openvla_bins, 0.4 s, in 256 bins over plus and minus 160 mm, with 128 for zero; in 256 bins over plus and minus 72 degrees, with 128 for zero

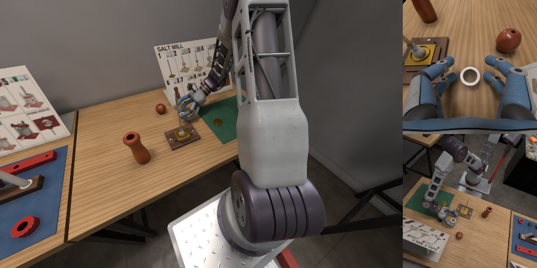R -100 -107 688, -72 67 18, -47 -67 58, 56, tips 18 -36 147, 18 36 146, -18 36 147, -18 -36 147. Camera 483, 0 -65 -76

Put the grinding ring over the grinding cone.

128 130 129 128 128 128 114 128 128 128 128 128 128 128 128 128 128 128 128
